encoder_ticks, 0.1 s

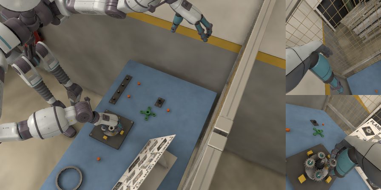R joints 94 53 -80 109 62 -55 27, 728 -154 96, 0 0 -100, 84 54 1, 34, tips 21 27 153, 34 82 155, 9 82 154. L joints 127 8 -35 42 22 -100 15, 952 189 668, 7 17 -98, -98 -15 -10, 119, tips 21 14 152, 30 -130 154, 6 -130 154. Torso joints 483. Camera 1253 -597 1458, -31 45 -84, 83 56 -1
3114,2656,1140,3288,2751,1427,2357,34,21,27,153,34,82,155,9,82,154,3489,2139,1651,2526,2295,907,2220,119,21,14,152,30,-130,154,6,-130,154,483

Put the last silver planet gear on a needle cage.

3110,2655,1139,3286,2749,1430,2356,20,23,45,150,33,73,153,9,74,151,3489,2140,1651,2529,2295,905,2221,119,21,14,152,30,-130,154,6,-130,154,484
